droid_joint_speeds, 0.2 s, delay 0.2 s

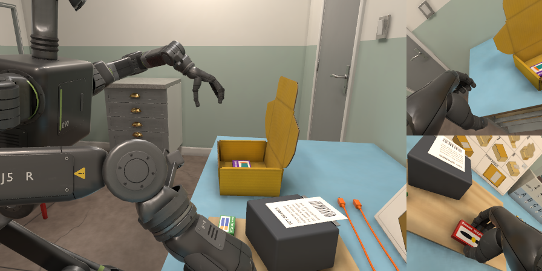R joints 90 82 -85 101 67 -54 35, 520 -463 27, 0 0 -100, 99 -15 0, 39, tips 15 18 125, 21 72 125, 4 72 125, -13 72 122, -28 72 109. L joints 131 76 -106 126 70 -67 64, 484 290 171, 16 -12 -98, -98 -11 -14, 70, tips 15 -4 125, 21 -89 126, 4 -89 125, -13 -90 121, -27 -90 109. Torso joints 182. Base. Camera 508 -766 356, -4 96 -29, 100 4 0

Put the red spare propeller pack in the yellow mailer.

[0.19, 0.01, 0.20, 0.02, 0.18, -0.36, -0.15, 0.78, 0.001, 0.010, -0.002, 0.000, -0.015, -0.002, 0.000, -0.013, -0.001, 0.000, 0.000, 0.000, 0.000, -0.005, 0.000, 0.00, 0.00, 0.00, 0.00, 0.00, 0.00, 0.00, 0.27, 0.000, 0.000, 0.000, 0.000, 0.000, 0.000, 0.000, 0.000, 0.000, 0.000, 0.000, 0.000, 0.000, 0.000, 0.000, 0.000, 0.000, 0.000, 0.00]
